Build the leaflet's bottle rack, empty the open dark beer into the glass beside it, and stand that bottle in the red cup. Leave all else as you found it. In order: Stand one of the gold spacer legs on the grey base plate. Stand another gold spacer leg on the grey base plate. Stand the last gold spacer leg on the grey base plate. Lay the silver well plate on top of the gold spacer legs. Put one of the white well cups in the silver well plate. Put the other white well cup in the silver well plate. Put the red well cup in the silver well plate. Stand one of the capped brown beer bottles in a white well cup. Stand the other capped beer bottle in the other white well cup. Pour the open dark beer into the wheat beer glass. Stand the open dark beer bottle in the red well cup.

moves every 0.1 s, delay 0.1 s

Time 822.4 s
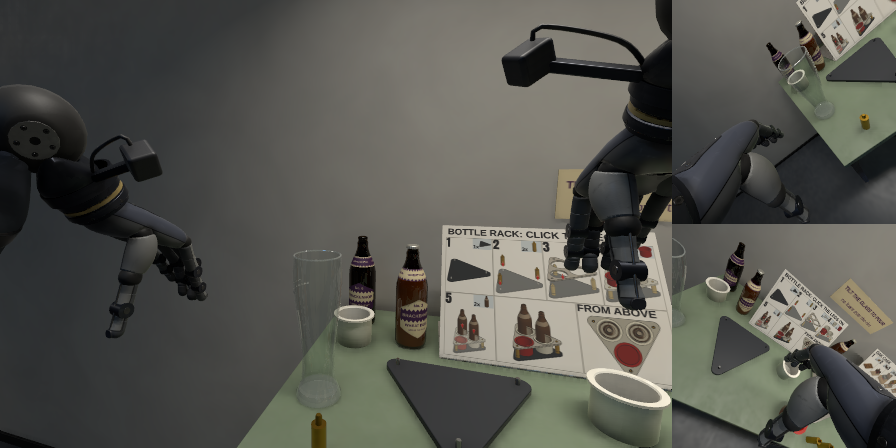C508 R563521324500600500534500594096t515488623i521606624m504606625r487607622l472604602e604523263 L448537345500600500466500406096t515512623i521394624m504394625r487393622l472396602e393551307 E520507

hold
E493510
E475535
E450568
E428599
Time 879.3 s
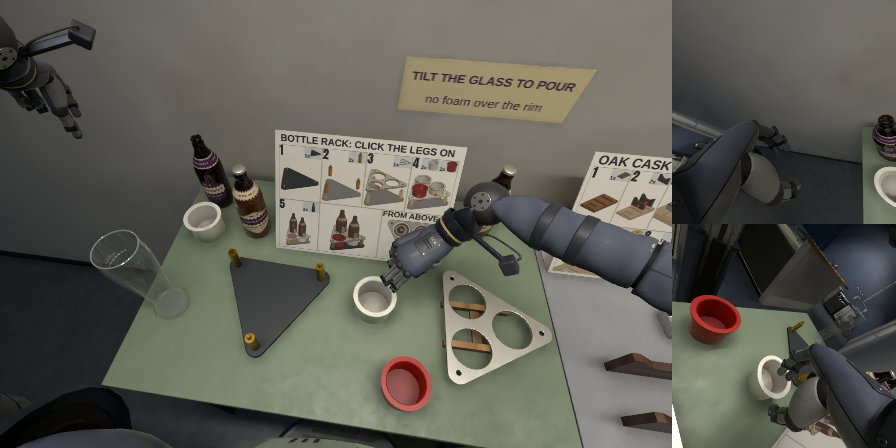C555 R539652324489599507412493452042t515518624i524575625m506575625r490540566l478540560e613583279 L385591371492600501554505416041t515481625i524425625m506425625r490460566l478461560e370549275 E509554

R542510486500475497500e505493499
R542511487500475497500e504495499
R540511488500475497500e502496500
R535510489500475497500
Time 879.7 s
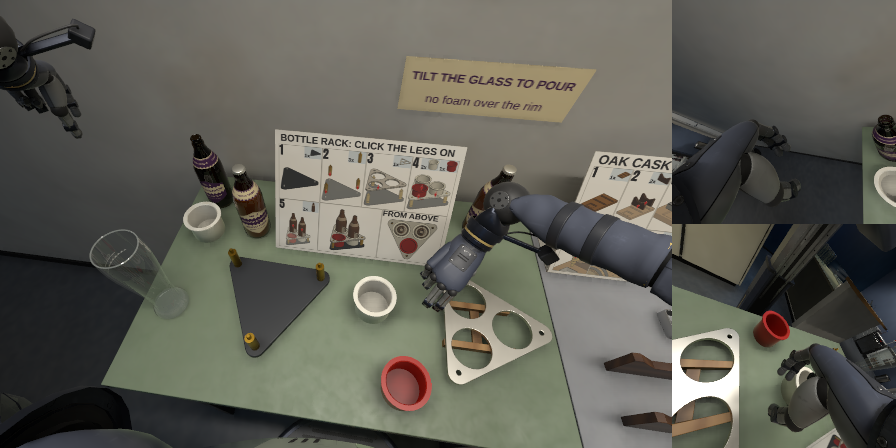C555 R557656318491599504436497423042t515518624i524575625m506575625r490540566l478540560e615581278 L385591371492600501554505416041t515481625i524425625m506425625r490460566l478461560e370549275 E509554

R529507492500475497500
R524508493500475497500
R520509495500476497500
R515513496500476497500
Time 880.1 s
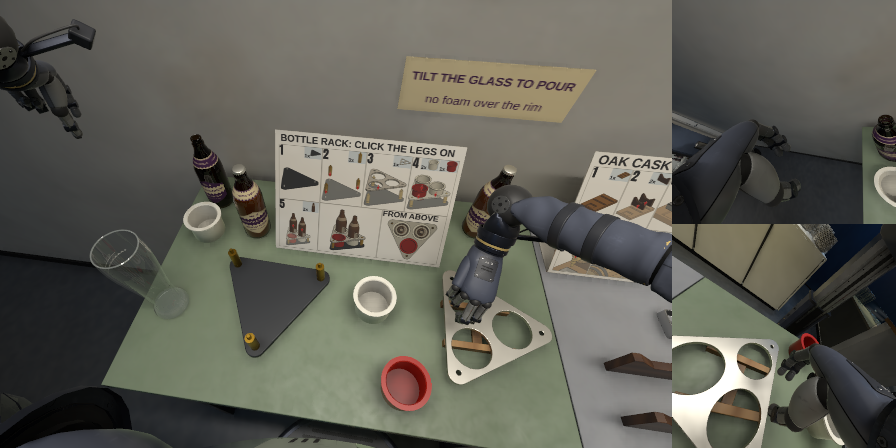C555 R569660314493600501469499405042t515518624i524575625m506575625r490540566l478540560e615580279 L385591371492600501554505416041t515481625i524425625m506425625r490460566l478461560e370549275 E509554

R511517497501478497500
R507521498500486498500
R503521500500495499500e491506506
R501513500
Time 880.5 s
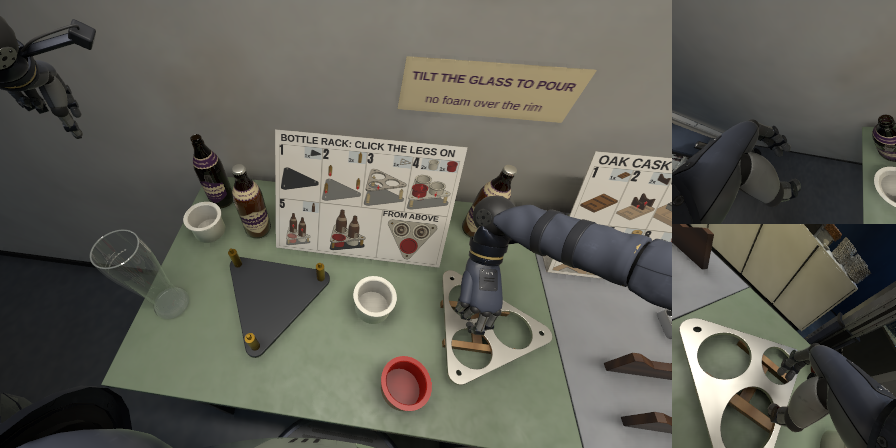C555 R574668313496600500494499400042t515518624i524575625m506575625r490540566l478540560e611582282 L385591371492600501554505416041t515481625i524425625m506425625r490460566l478461560e370549275 E509554

R500504500
hold
hold
Rt500507500i497507500m498504500r500497501l502498501
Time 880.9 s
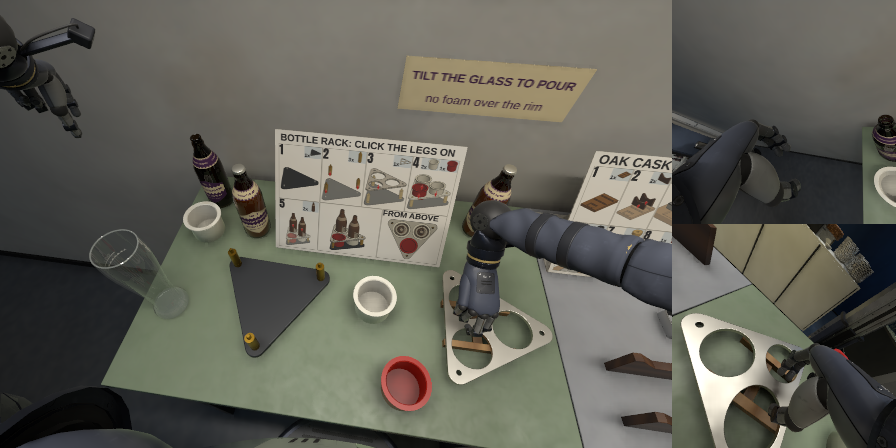C555 R574670313496600500494500400042t515518624i524575625m506575625r490540566l478540560e610583283 L385590371492600501554505416041t515481625i524425625m506425625r490460566l478461560e370549275 E509554

Rt500510500r499501507l501501506
Rt500508500i498505500r499501507l500501506
Rr500501507l498501506
Rr500500504l499501506
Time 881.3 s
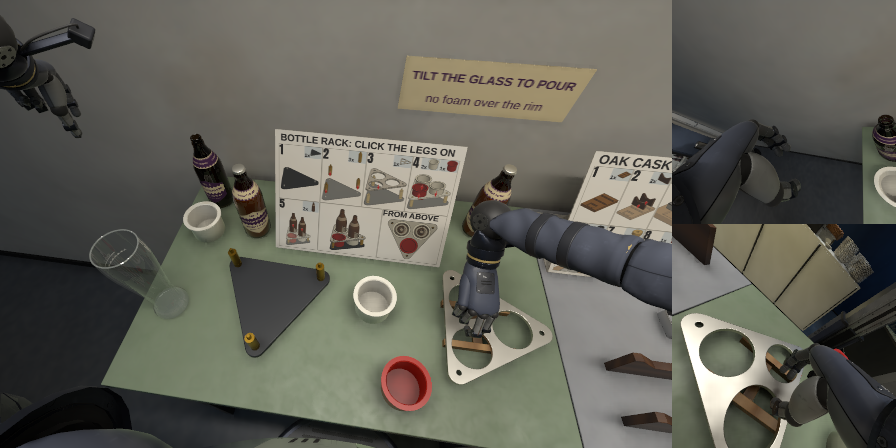C555 R574670313496600500494500400038t515527624i521581625m504579625r490540573l479540565e610583283 L385590371492600501554505416041t515481625i524425625m506425625r490460566l478461560e370549275 E509554

Rr500499504l499502506
Rr500499504l499502506
Rl499503506
Rr500499503l500503506
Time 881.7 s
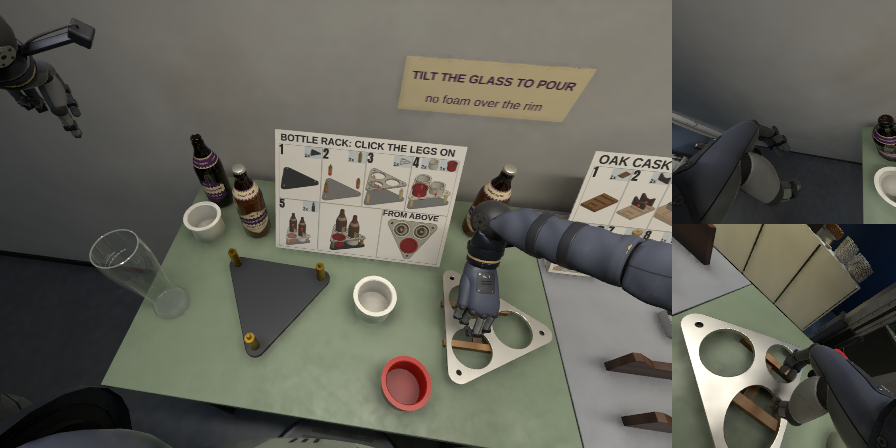C555 R574670313496600500494500400038t515527624i521581625m504579625r490539578l477541573e610583283 L385590371492600501554505416041t515481625i524425625m506425625r490460566l478461560e370549275 E509554

Rr500499503l500504506
Rr500499503l499504506
Rr500499503l499504505
R501501500r500499503l499502504
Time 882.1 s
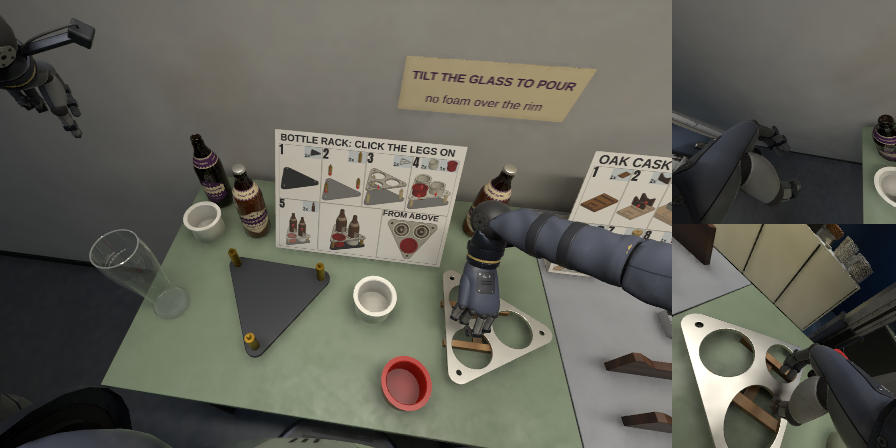C555 R574670313496600500494500400038t515527624i521581625m504579625r490538582l477546581e610583283 L385590371492600501554505416041t515481625i524425625m506425625r490460566l478461560e370549275 E509554

R502507499500499500500r500499504l500501503
R503514497r500500504l500501503
R502516498r500500504l500501503
R500514499r500500504l500501503
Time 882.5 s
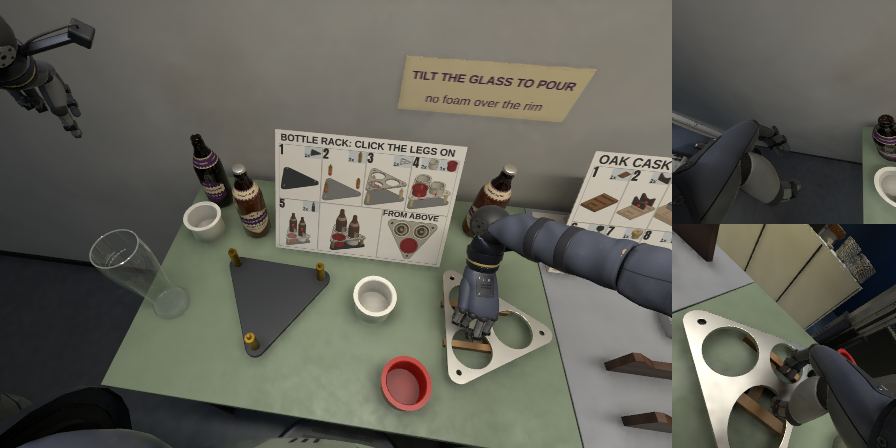C555 R575674313496600500495500400038t515527624i521581625m504579625r490537587l476548585e609584283 L385590371492600501554505416041t515481625i524425625m506425625r490460566l478461560e370549275 E509554

R499512501r500500504l500501503
R500510502r500500504l501501503
Rr500500504l500501503
Rt500498501r500500504l500501503
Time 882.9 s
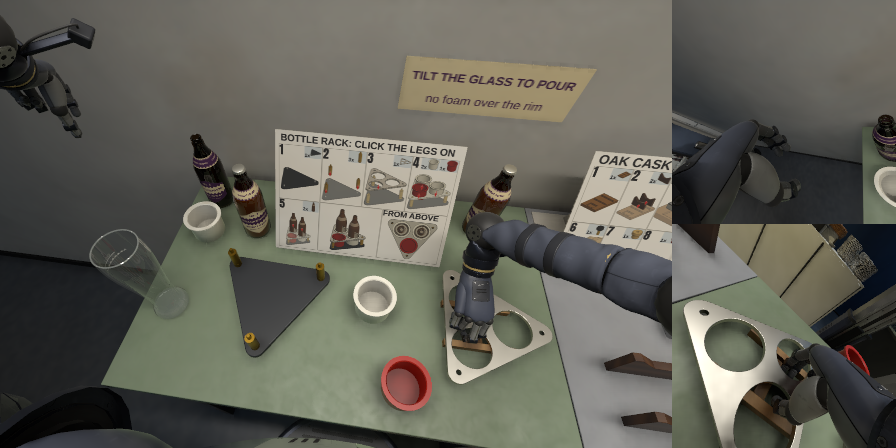C555 R574679313496600500495500400036t515529624i521581625m504579625r490537593l476550590e606587283 L385590371492600501554505416041t515481625i524425625m506425625r490460566l478461560e370549275 E509554

Rt500496501r500500504l500501503
Rt500495501r500500504l500501503
Rt501506500i500492500m500492500r500501504l500502503
Rt502518497i501494501m499494502r500501504l500502503
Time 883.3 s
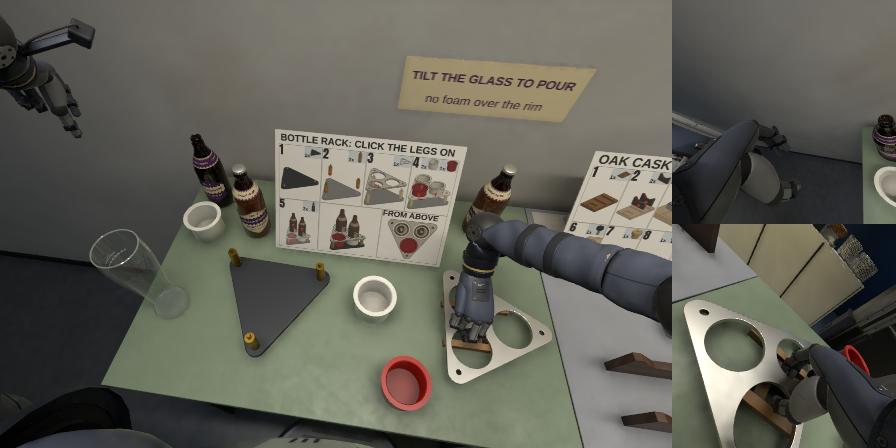C555 R574679313496600500495500400036t515529624i521581625m504579625r490537598l476551594e606587283 L385590371492600501554505416041t515481625i524425625m506425625r490460566l478461560e370549275 E509554

Rt501517497i501494501r500501504l500502503
Ri502494501r500501504l500502503
Rt500507498i502494501r500501504l500502503
Rt501508498i502494501m500497500r500501504l500502503
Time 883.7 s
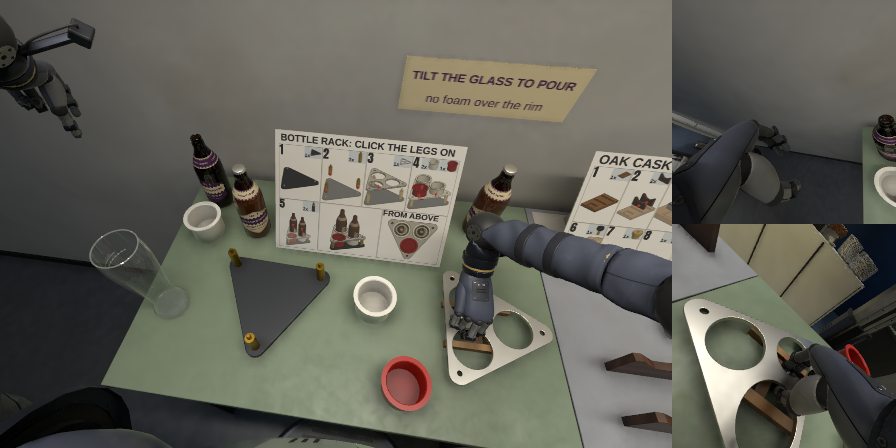C555 R574679313496600500495500400016t516543623i522575627m503574627r490539604l476554598e606587283 L385590371492600501554505416041t515481625i524425625m506425625r490460566l478461560e370549275 E509554

Ri501494501r500501504l500503503
R501501500i500493500m500496500r500502504
Rt500508497i499492499l501504503
Rt499508497m500497500r500504505l500503502
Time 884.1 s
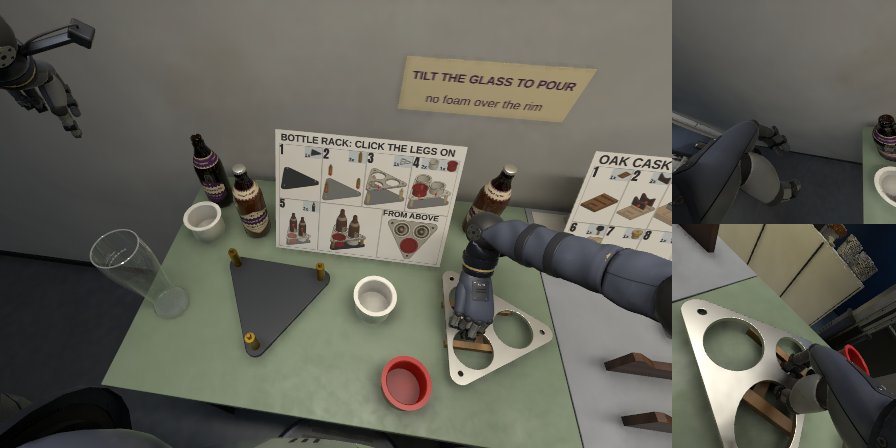C555 R574679313496600500495500400015t517543623i524574628m503573628r490539607l475556601e606587283 L385590371492600501554505416041t515481625i524425625m506425625r490460566l478461560e370549275 E509554

Rr499506505l500503502
hold
Rt500508497r499505505l500503502
R501500500r498507506
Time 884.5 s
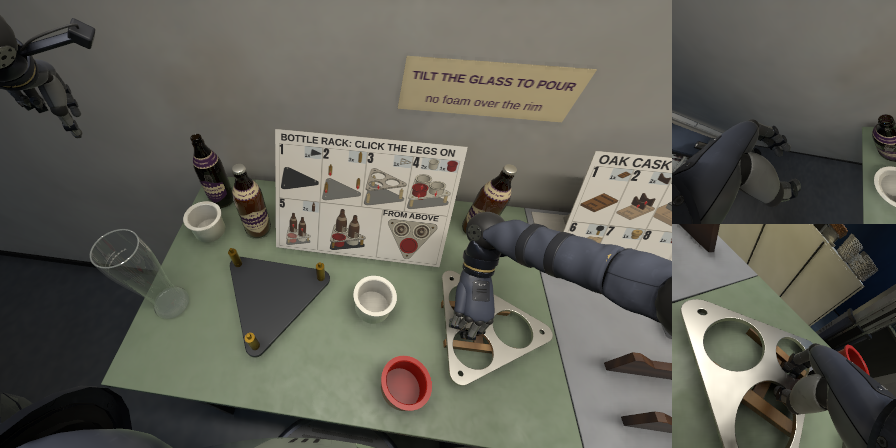C555 R574679313496600500495500400015t516543623i523574628m503573628r490539608l475560603e607587283 L385590371492600501554505416041t515481625i524425625m506425625r490460566l478461560e370549275 E509554

R500494500r498508506l500502502
R500487501r498510507l500503502
R499482501r499510507
R499482500m500496499l500503502
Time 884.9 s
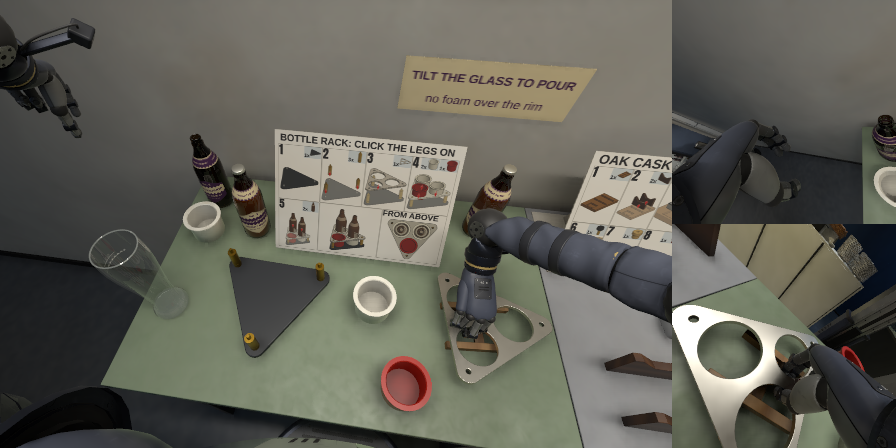C555 R574675313496600501495500400015t516543624i523573628m503573629r489545612l473564606e608586282 L385590371492600501554505416041t515481625i524425625m506425625r490460566l478461560e369549275 E509554

R499488499
hold
Rt503509497r501491493l499504501
Rr501490493l499505501
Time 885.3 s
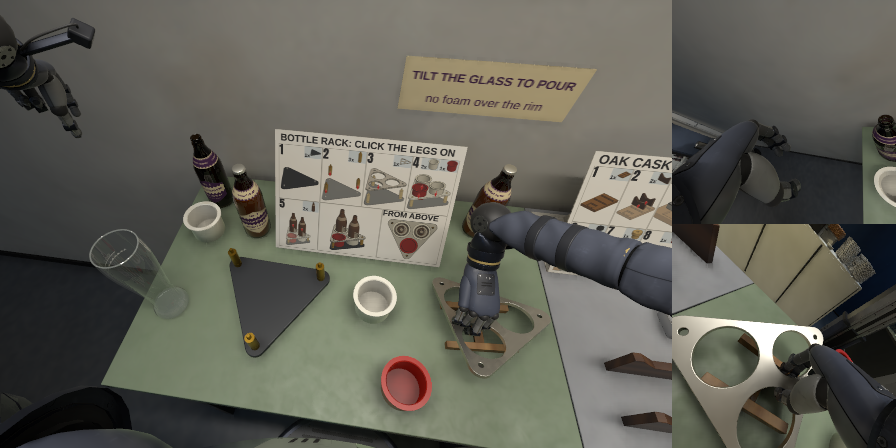C555 R574671313496600500495500400015t515543624i523573628m503573628r489547614l473566608e610584282 L385590371492600501554505416041t515481625i524425625m506425625r490460566l478461560e370549275 E509554

R500498500500500499500r501490493l500506501
Rt504508497i499493500r500499500l499506501
R497496500500502499500m500495499r500503502l499507501
R492491501500505499500t505508497r499504503l498507501
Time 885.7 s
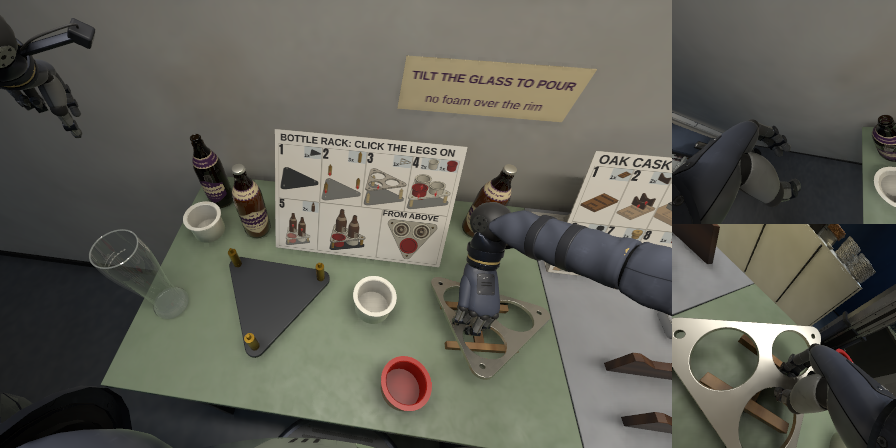C555 R574671313497600500495500400016t515543624i523573629m504574629r490538608l473568609e609584282 L385590371492600501554505416041t515481625i524425625m506425625r490460566l478461560e370549275 E509554

R485484503501509498500
R478478504501513497500e501492504
R473476505501516497500e500491505
R470477506501517497500e498493505
